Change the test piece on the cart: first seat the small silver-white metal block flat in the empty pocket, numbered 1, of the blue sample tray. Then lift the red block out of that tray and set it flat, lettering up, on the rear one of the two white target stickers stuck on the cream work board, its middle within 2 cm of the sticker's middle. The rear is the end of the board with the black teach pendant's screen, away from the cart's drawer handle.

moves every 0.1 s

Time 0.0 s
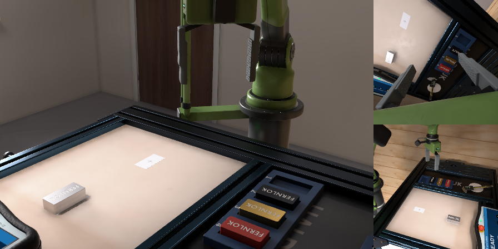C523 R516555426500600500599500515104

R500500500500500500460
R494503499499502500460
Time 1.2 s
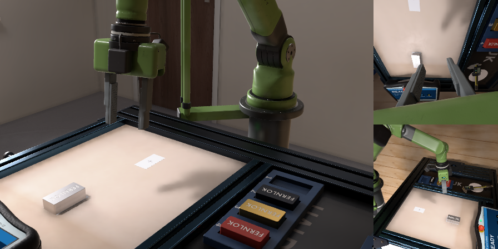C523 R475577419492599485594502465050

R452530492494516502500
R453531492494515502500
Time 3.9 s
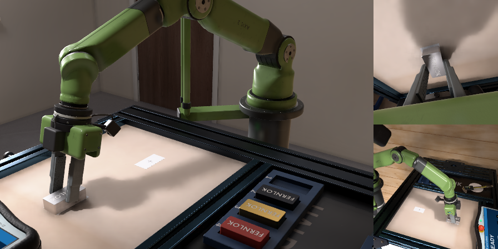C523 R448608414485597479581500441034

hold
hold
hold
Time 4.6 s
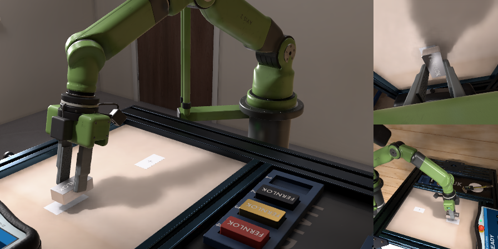C523 R453603414486597478585500447034

R537486505500484500500
R543489504500482500500
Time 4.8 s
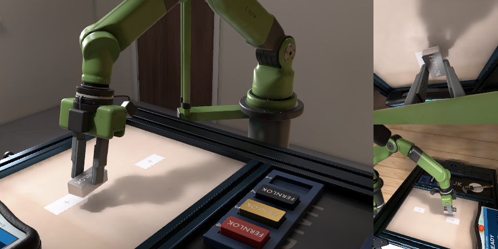C523 R461600415489596476590500457034

R545491504501481499500
R545492504501480499500
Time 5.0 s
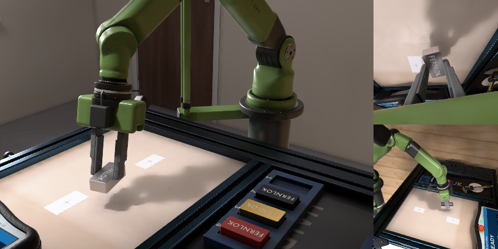C523 R470599416492597475595500470034

R544493504500480499500
R544495505500480500500
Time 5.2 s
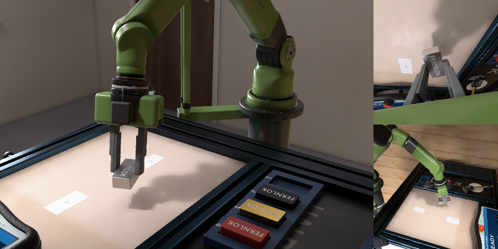C523 R479597417496597474599500484034

R544496505500480500500
R544497505500480500500
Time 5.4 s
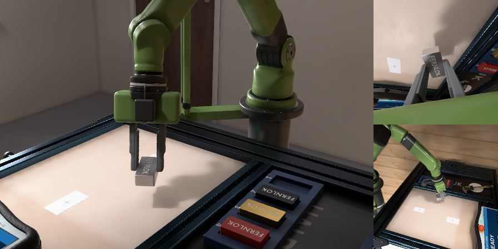C523 R488597418499597474600500498034

R543497504500481499500
R544496503500481499500
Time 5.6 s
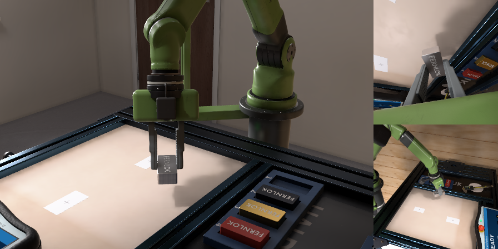C523 R496596419503597474599500511034

R544496504501481499500
R543496505500481500500
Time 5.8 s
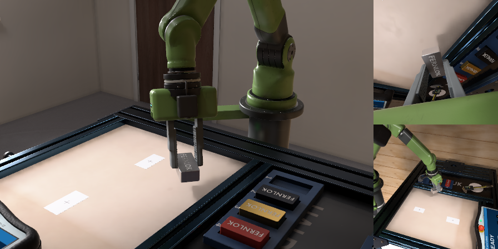C523 R505595420506597475597500524034

R544497507500480500500
R543498507500480500500
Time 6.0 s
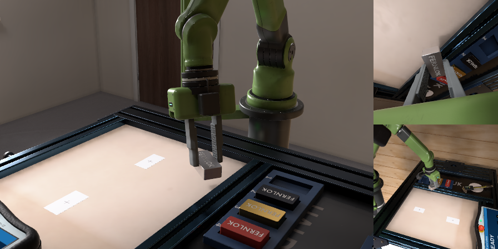C523 R514595421509597476593500538034

R543500506500480499500
R542500505500481499500
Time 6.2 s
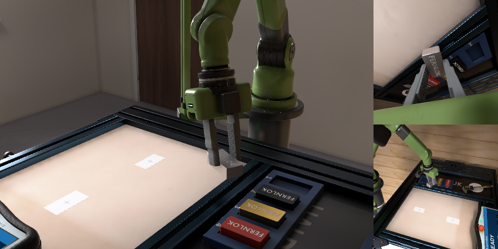C523 R523595423513597477586500550034

R543501505500481499500
R544502505500481500500
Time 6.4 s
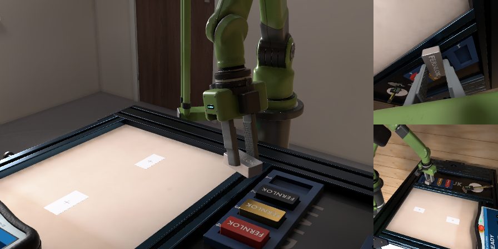C523 R531595424516597479579500561034

R545503506500480500500
R544503506500481500500
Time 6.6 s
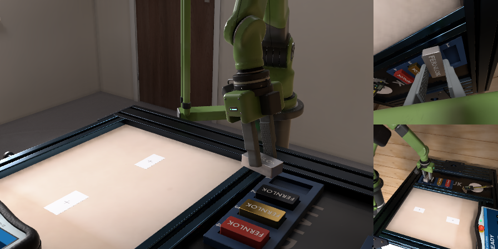C523 R540596425518597482570500572034

R541506505500483499500
R535508503500487499500
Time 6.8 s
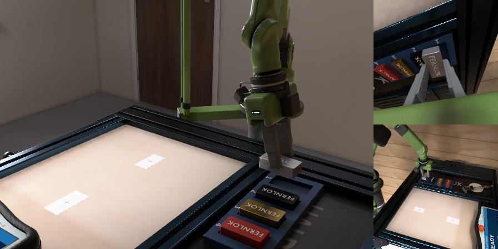C523 R548597426520597484561500579034

R523510502500491499500
R513509501500495500500
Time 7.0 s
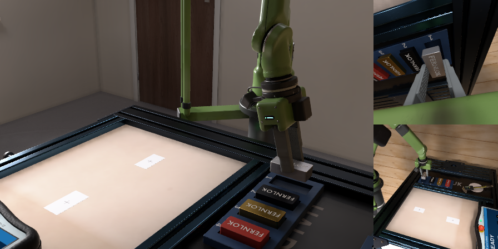C523 R553599426522596485557500582034

R504508501
R500505501
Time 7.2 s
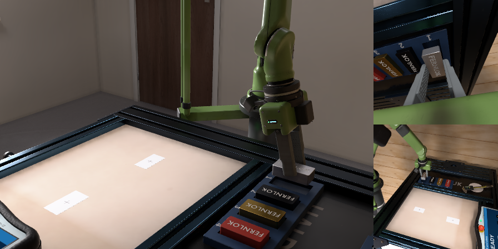C523 R553601426521597485556500583034

hold
hold
hold
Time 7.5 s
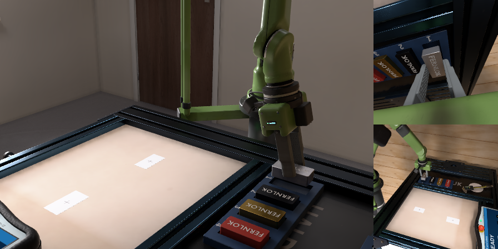C523 R553601426522597485556500583034

R500501500
R499503501501500500500
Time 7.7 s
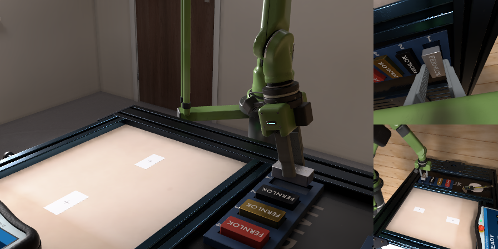C523 R553602426521597485556500583034

R499504502
R499505501
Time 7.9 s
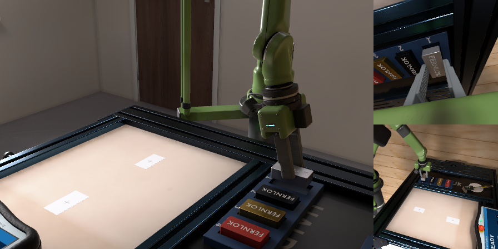C523 R553602427522597486556499583034

R499505501
R500505500
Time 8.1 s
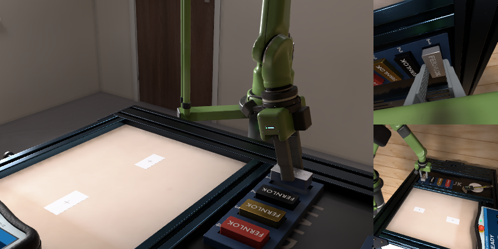C523 R553604427522597486556499583034

R500505500
R500505500
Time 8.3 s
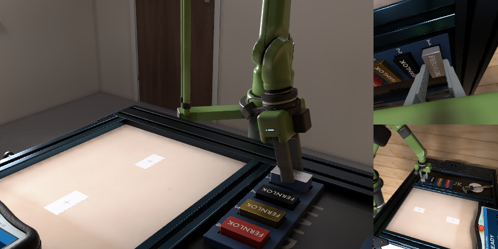C523 R553605427521597486556499583034

R500505500
R500505500
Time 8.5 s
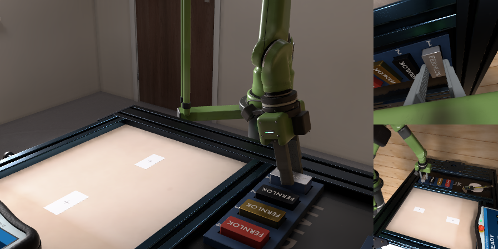C523 R553606427521597486556499583034

R500505501
R500505501
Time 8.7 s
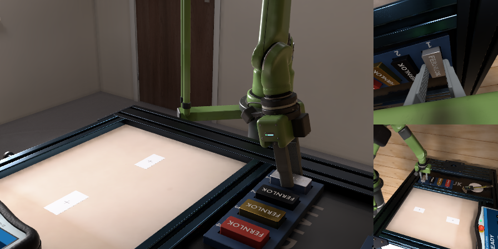C523 R553607427522597486556499583034

R500503500
hold
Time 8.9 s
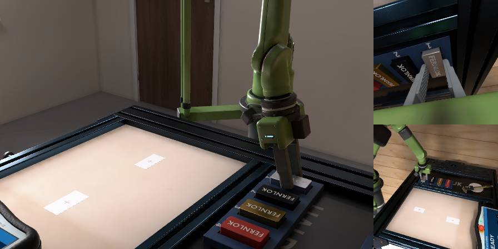C523 R553607427522597486556499583034

hold
R500501500500500500515
R500501500500500500508
hold
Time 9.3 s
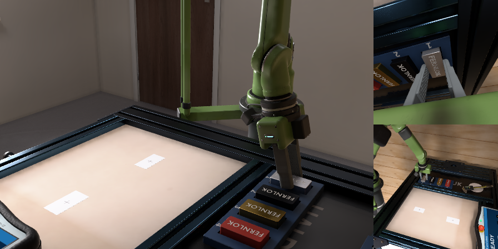C523 R553608427522597486556500583034

hold
R500499500
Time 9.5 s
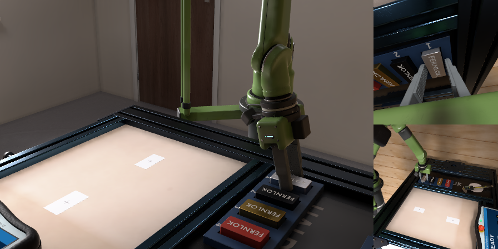C523 R553608427522597486556500583042

R500494500
R498487498500500500506
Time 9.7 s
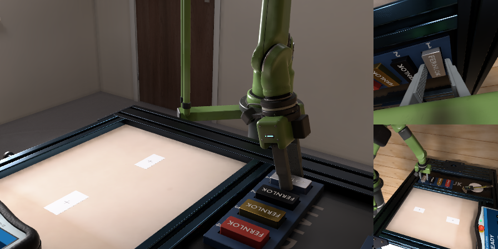C523 R553607427522597486556499583042

R493481491
R486478482
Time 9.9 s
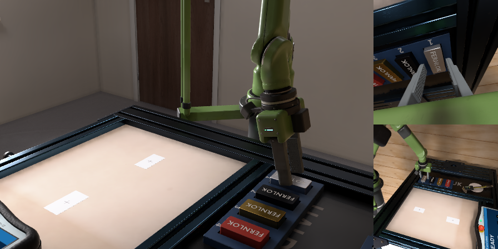C523 R552603425522597486556500583048

R477480470
R471485462
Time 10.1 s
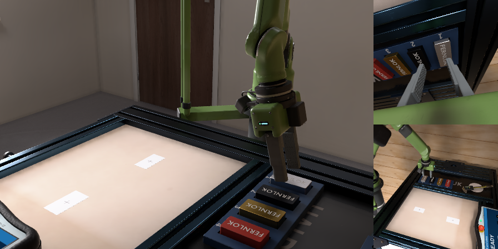C523 R548599420522597486556500583048

R468491459
R468494459
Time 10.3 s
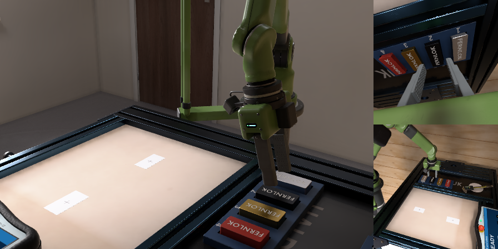C523 R541597412522597486556499583048

R468497459
R469500460499500501500
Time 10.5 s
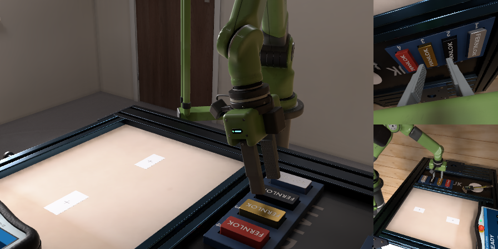C523 R535596404522597487556499583048

R472503463
R477504469
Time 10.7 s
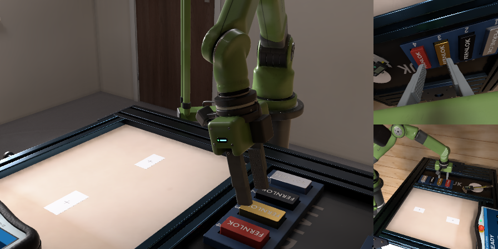C523 R529596396521597486556500583048

R485506479
R492507488
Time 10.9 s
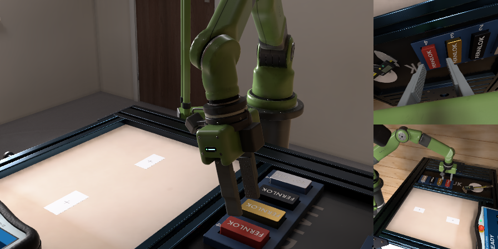C523 R526597391521597486556500583048

R497506495499500500500
R499504499
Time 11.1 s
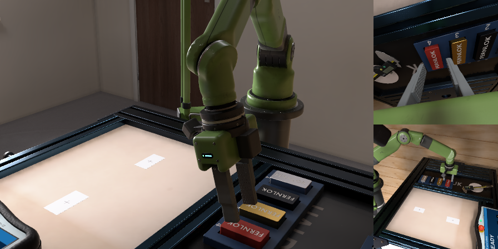C523 R525599390521597486556500583048

hold
R500501500
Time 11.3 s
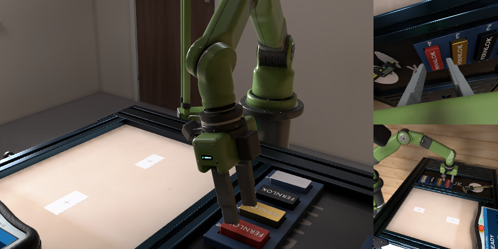C523 R525599390521597486556500583048

hold
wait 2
R502505498
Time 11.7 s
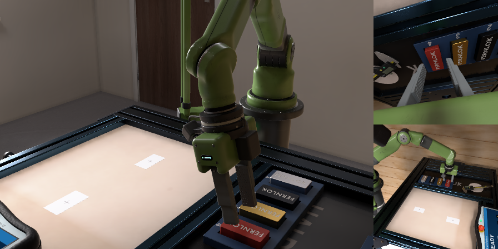C523 R525599390521597485556500583048

R504511496
R505516496
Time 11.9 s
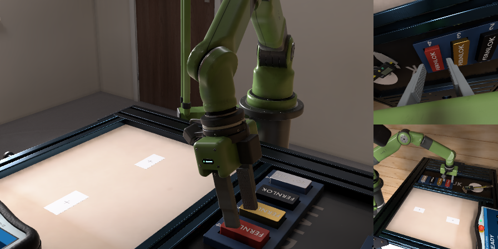C523 R525601390521597485556500583048

R503516497
R502514498
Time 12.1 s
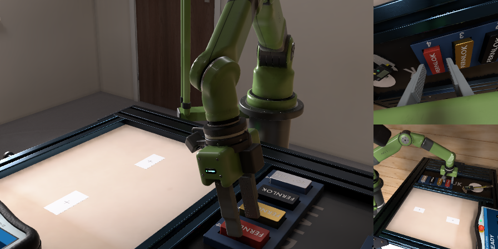C523 R526605389521597485556500583048

R501510498
R500506499
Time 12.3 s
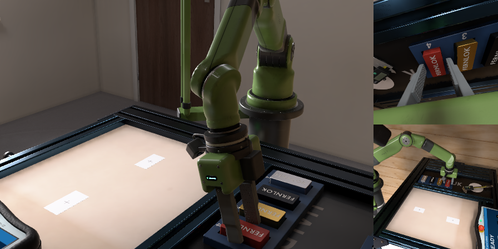C523 R526607389521597485556500583048

hold
R499500500500500500460
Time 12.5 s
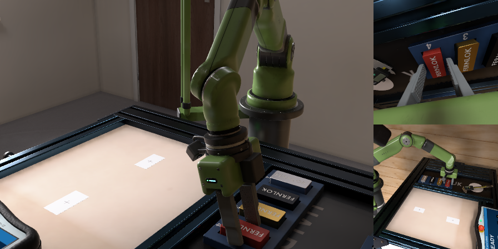C523 R526607388521597485556500583048

R500500500500500500460
R500500500500500500460
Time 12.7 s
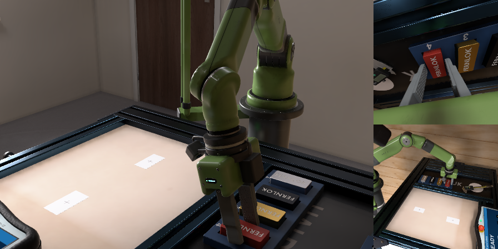C523 R526607388521597485556500583037

R500500500500500500464
hold
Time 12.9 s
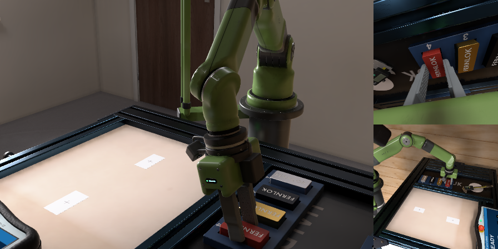C523 R526607388521597486556500583034

hold
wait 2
R500493500
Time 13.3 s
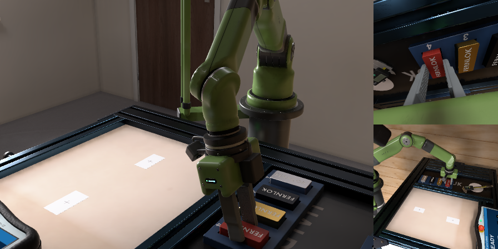C523 R526607388521597486556500583033

R499487500
R492483502500505500500
